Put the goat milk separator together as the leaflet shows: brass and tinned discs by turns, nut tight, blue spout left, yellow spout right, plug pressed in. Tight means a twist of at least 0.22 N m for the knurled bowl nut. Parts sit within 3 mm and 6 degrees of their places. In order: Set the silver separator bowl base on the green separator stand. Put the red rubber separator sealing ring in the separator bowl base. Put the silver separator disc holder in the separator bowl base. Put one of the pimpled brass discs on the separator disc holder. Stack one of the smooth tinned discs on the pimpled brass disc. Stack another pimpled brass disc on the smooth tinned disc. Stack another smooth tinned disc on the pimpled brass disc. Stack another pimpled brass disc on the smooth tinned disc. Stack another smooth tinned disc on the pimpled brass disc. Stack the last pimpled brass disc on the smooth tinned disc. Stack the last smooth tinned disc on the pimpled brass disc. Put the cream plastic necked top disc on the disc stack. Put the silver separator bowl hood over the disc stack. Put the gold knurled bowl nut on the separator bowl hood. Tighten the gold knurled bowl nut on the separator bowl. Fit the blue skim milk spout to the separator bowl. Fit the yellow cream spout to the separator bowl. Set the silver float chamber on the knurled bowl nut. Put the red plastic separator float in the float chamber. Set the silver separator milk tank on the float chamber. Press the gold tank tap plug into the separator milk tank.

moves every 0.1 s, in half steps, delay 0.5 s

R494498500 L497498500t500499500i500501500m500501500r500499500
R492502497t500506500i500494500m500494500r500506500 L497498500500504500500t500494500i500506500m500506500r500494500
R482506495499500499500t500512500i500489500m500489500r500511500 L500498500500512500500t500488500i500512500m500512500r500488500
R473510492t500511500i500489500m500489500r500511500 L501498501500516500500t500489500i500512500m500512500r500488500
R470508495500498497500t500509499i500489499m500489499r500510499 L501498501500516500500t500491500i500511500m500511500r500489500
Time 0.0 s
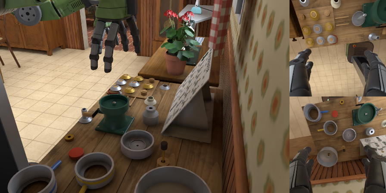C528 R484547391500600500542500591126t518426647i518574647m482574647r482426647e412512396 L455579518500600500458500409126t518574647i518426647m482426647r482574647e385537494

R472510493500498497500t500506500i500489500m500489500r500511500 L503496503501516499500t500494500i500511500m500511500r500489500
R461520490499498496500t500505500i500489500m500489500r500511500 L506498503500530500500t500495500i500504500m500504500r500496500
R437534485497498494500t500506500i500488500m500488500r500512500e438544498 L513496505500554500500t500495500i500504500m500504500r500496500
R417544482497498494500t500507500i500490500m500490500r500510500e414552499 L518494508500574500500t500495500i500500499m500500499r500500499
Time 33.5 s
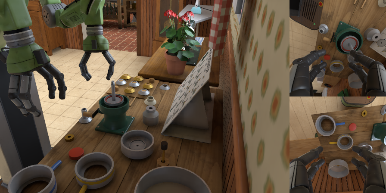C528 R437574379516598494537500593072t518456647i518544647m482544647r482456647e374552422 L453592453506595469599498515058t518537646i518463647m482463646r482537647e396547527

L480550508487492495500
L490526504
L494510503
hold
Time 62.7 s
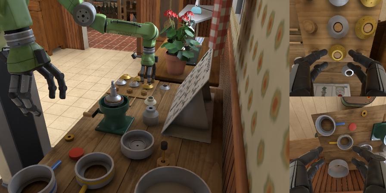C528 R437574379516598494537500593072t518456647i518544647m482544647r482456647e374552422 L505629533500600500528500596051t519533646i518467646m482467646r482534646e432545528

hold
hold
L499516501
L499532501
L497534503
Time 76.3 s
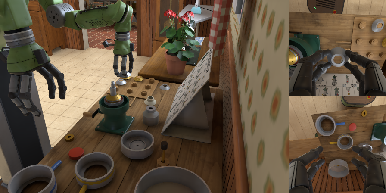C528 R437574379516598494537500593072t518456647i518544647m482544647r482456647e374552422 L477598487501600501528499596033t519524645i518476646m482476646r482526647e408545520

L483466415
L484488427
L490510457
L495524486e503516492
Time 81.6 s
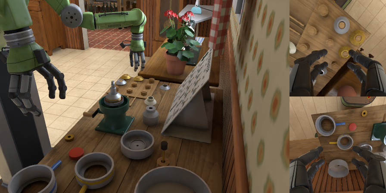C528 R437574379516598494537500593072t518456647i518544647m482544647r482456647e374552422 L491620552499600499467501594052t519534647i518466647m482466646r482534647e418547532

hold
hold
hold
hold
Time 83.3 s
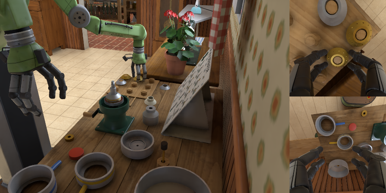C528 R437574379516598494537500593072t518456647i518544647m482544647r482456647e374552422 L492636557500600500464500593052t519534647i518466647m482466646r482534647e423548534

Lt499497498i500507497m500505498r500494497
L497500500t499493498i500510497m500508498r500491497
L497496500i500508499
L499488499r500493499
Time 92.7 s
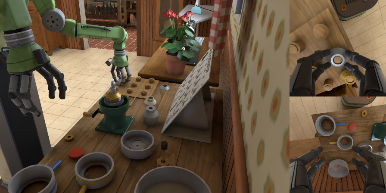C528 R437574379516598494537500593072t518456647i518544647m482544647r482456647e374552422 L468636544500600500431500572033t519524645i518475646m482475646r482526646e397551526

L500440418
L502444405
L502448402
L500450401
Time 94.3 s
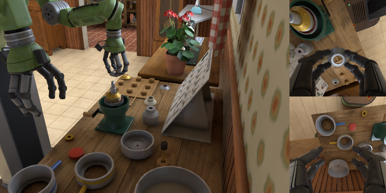C528 R437574379516598494537500593072t518456647i518544647m482544647r482456647e374552422 L470595481500600501431500572033t519523646i518475646m482476646r482526646e405542521

L501496436e525496460
L500518470
L499526496
hold
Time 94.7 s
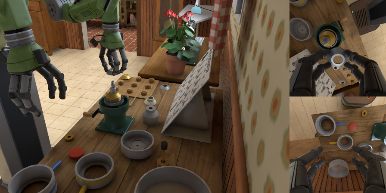C528 R437574379516598494537500593072t518456647i518544647m482544647r482456647e374552422 L471585460500600501431500572033t519523646i518475646m482476646r482526646e414536510

L498502504
hold
hold
L500524500499500501500
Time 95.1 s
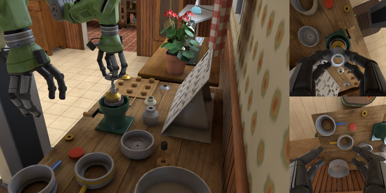C528 R437574378516598494537500593072t518456647i518544647m482544647r482456647e374552422 L471587451500600500431499572033t519523646i518475646m482476646r482526646e417536505

L500550500
L500564503500500503500
L500562503
L500548503499500501500
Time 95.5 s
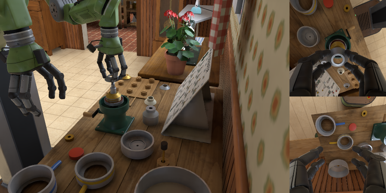C528 R437574379516598494537500593072t518456647i518544647m482544647r482456647e374552422 L471587451500600500431500572033t519523646i518475646m482476646r482526646e417536506

L497530503
L499514501
hold
hold
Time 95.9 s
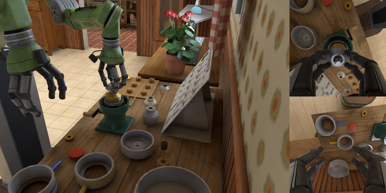C528 R437574378516598494537500593072t518456647i518544647m482544647r482456647e374552422 L471600451498600500431498572033t519523646i518475646m482476646r482526646e418540505

hold
Lt500498499i500504499m500503499r500496499
L497498503t500501500i500501500m500501500r500499500
Li500499500m500499500r500501500
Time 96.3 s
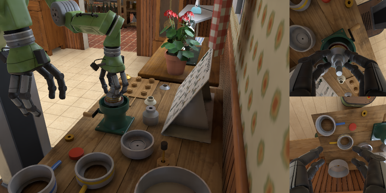C528 R437574379516598494537500593072t518456647i518544647m482544647r482456647e374552422 L471604451497600499431499572033t519523646i518475646m482476646r482526646e418541506

L499492501t500502500i500498500m500498500r500502500
L499470501t500502500i500497500m500497500r500502500
L498446504t500504500i500496500m500497500r500503500
L500424514500504500500t500508500i500493500m500493500r500506500
L500414533500508500500
L499432564500516500500m500495501
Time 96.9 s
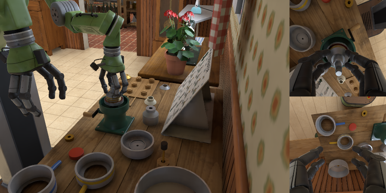C528 R437574379516598494537500593072t518456647i518544647m482544647r482456647e374552422 L471603451498600499431499572035t519525646i518474646m482475646r482527647e417541506

L501462592501524501500t500502501
L501492609501530501500r500501500e470516547
L503510615501530501500e466526546
L502520616503530500500
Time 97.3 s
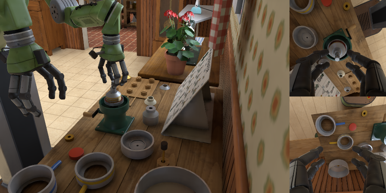C528 R437574378516598494537500593072t518456647i518544647m482544647r482456647e374552422 L471589454498600499433500574048t519532646i518468646m482469646r482532647e417537508

L502522616501530499500
L501522615501530499500
L501522615503532500500
L501522615503532500500
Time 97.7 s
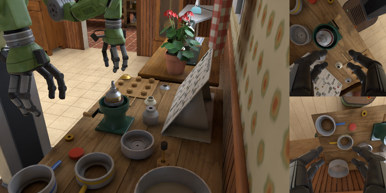C528 R437574379516598494537500593072t518456647i518544647m482544647r482456647e374552422 L471585475498600499449500586052t519534647i518467646m482466647r482533647e410539517

L501522615501530499500
L501522615501530499500
L502522616503530500500
L501522615503530500500
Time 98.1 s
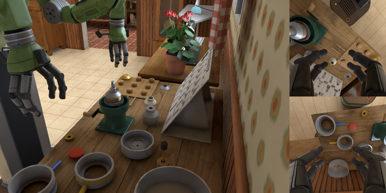C528 R437574379516598494537500593072t518456647i518544647m482544647r482456647e374552422 L472590502498600499472500596052t519534647i518466646m482466647r482534647e402543524

L501520615501530499500
L501520615501530499500
L501520615503530497500
L501520612503530497500
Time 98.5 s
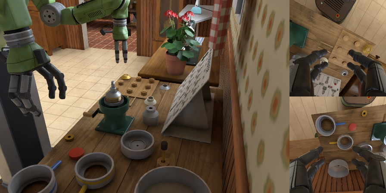C528 R437574379516598494537500593072t518456647i518544647m482544647r482456647e374552422 L473595526499600499494501600052t519534647i518466646m482466647r482534647e398546526

L501520600501528499500
L499524572503520500500
L499526540504510499500
L499518517504504499500
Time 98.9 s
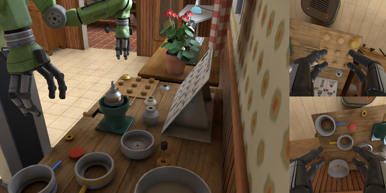C528 R437574379516598494537500593072t518456647i518544647m482544647r482456647e374552422 L473599549500600499516501599052t519534647i518466646m482466647r482534647e400549527

hold
hold
hold
L497500500
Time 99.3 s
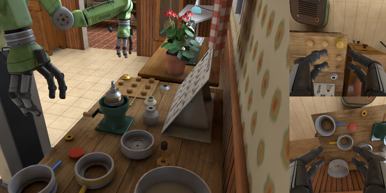C528 R438574379516598494537500593072t518456647i518544647m482544647r482456647e374552422 L474604562500600499528501596052t519534647i518466646m482466647r482534647e405550529

hold
L497500500
hold
hold
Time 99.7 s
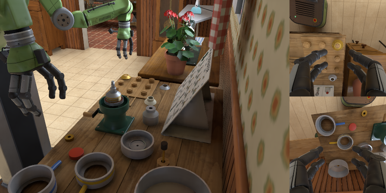C528 R437574379516598494537500593072t518456647i518544647m482544647r482456647e374552422 L474604563500600500528500596052t519534647i518466646m482466647r482534647e405550529

R497502500 L497502500
R497514500e499512501 L497514500e501520501
R497530500e500530500 L497530500e501538501
R499546501e500544500 L500544500e501546501
R499554501e497548503 L500554500e501546501
R497554500e497546503 L499554501e500546500
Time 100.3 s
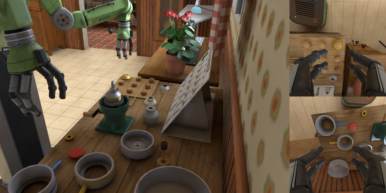C528 R438574379516598494537500593072t518456647i518544647m482544647r482456647e374552422 L473605562500600500528500596052t519534647i518466646m482466647r482534647e404550529

R497548500e499546501 L497548500e500546500
R497544500e501546499 L497542500e500546500
R497544500e501546499 L497542500e500546500
R497544500e501544499 L499542501e501546501
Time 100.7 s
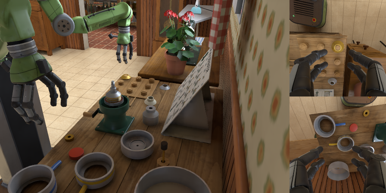C528 R437585379516598494537500593072t518456647i518544647m482544647r482456647e374560423 L474616562500600500528500596052t519534647i518466646m482466647r482534647e405559529

R499536501e503542497 L499536501e501544501
R500520500e506532495 L497522500e501532501
hold
R497498500
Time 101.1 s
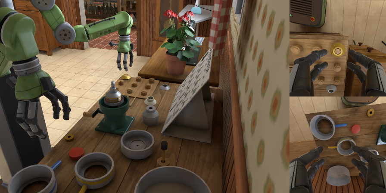C528 R437593379516598494537500593072t518456647i518544647m482544647r482456647e374570423 L473624562500600500528500596052t519534647i518466646m482466647r482534647e404569529

hold
hold
hold
L500516500
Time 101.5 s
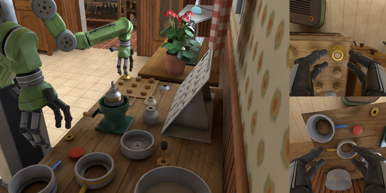C528 R438598379516598494537500593072t518456647i518544647m482544647r482456647e374577422 L473629562500600500528500596052t519534647i518466646m482466647r482534647e404576529

L500532500
L499534501
L499524501
L499512501499500499500
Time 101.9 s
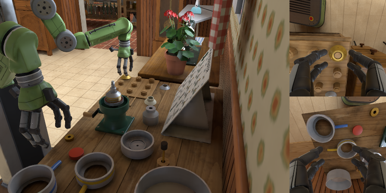C528 R437598379516598494537500593072t518456647i518544647m482544647r482456647e374576422 L473629562500600500528500596052t519534647i518466646m482466647r482534647e404576529

hold
hold
hold
hold
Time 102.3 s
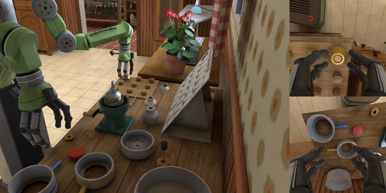C528 R437598379516598494537500593072t518456647i518544647m482544647r482456647e374576422 L474636563500600500528500596052t519534647i518466646m482466647r482534647e404576529

hold
L499496499
L499494499
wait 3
Lt500495500i500504500m500505500r500496500
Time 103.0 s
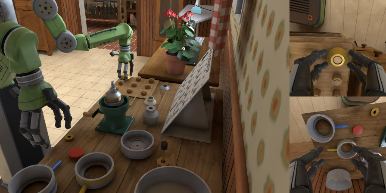C528 R437598379516598494537500593072t518456647i518544647m482544647r482456647e374576422 L474636563500600500528500596052t519534647i518466646m482466647r482534647e404576529

Lt500489500i500510500m500511500r500490500
Lt500488500i500512500m500512500r500488500
Lt500496499i500505499m500505499r500495499
Lt500495498i500508498m500509497r500492498
Li500507498m500507497r500493498
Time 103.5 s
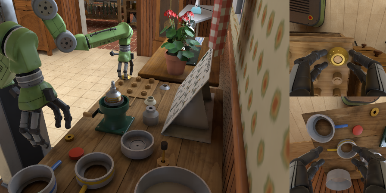C528 R437598379516598494537500593072t518456647i518544647m482544647r482456647e374576422 L474636562500600500528500596050t519533647i518467646m482467647r482533647e404576529

L499498501t500497499i500505499m500505499r500494498
L499494501i500504499m500504499
L499480499
L499458493
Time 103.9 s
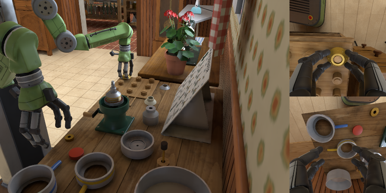C528 R437598379516598494537500593072t518456647i518544647m482544647r482456647e374576422 L474636562500600500528500596034t519524646i518475646m482475646r482526647e404576529

L498442477
L496440443i500505498m500505499r500493498
L497444415t499497499i500506498m500506499r500492498
L496450399t499496499i500507498m500507499r500491498
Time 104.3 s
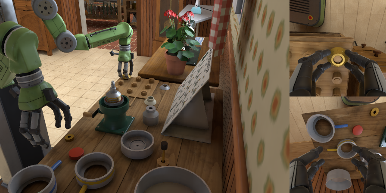C528 R437598379516598494537500593072t518456647i518544647m482544647r482456647e374576422 L474634562500600499528500596033t519524646i518475646m482475646r482526646e404576529

L495454395
L493454394m500507498r500492498
L495454395
L496456394
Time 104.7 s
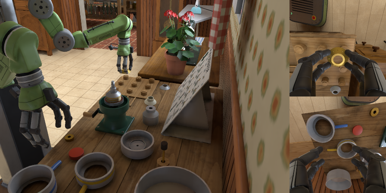C528 R437598379516598493537500593072t518456647i518544647m482544647r482456647e374576422 L474622552501600500528500596033t519524646i518475646m482475646r482526646e402574527

L496456394
Re500502500 L493456394e511452495
L493454394e516446493
Re500498500 L493454394e523444489
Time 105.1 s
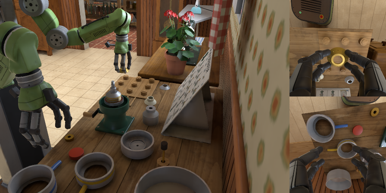C528 R437598379516598494537500593072t518456647i518544647m482544647r482456647e374576422 L473612529501600501528499596033t519524646i518475646m482476646r482526647e398570526

L496454394e529452484
Re500500500 L496454394e533454477
L496454394
L493454394
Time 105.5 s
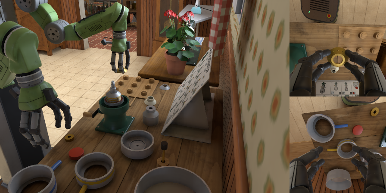C528 R437599379516598494537500593072t518456647i518544647m482544647r482456647e374576422 L472602507500600501528499596033t519524646i518475646m482476646r482526647e400562525

L493454394
L493454394
L496458397
L496474405
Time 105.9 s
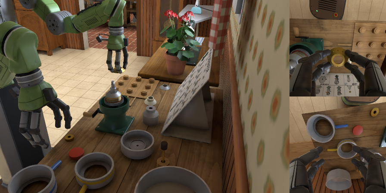C528 R437599379516598494537500593072t518456647i518544647m482544647r482456647e374576422 L472593484500600501528499596033t519524646i518475646m482476646r482526647e407552520

L495494422
L496518457
L499528487
L499518501t500497499i500505499m500506499r500494498
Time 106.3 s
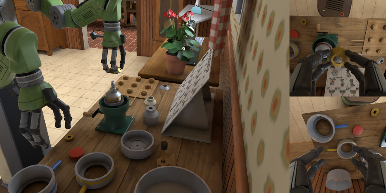C528 R437598379516598494537500593072t518456647i518544647m482544647r482456647e374576422 L471584462500600500528500596033t519524646i518475646m482476646r482526647e415543510

Li500504499m500504499r500495498
Lr500495499
hold
L499508501t500498500m500505499
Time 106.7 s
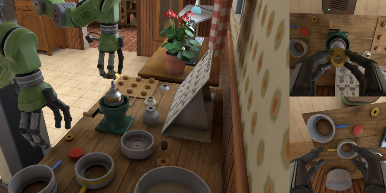C528 R437599378516598494537500593072t518456647i518544647m482544647r482456647e374576422 L471586451500600500528500596033t519524646i518475646m482476646r482526647e418543504

L499530501
L499552501501500501500
L500562503501500501500
L500558503501500501500t499497499i500505499r500494498
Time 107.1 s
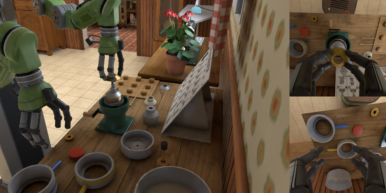C528 R437599379516598494537500593072t518456647i518544647m482544647r482456647e374576422 L471587451500600500528500596033t519524646i518475646m482475646r482526646e418544505

L499542501t499496499i500506499m500506499r500493498
L499522501i500507498m500507498r500492497
L499508501t500498500i500504499m500505499r500495499
Lt500498499
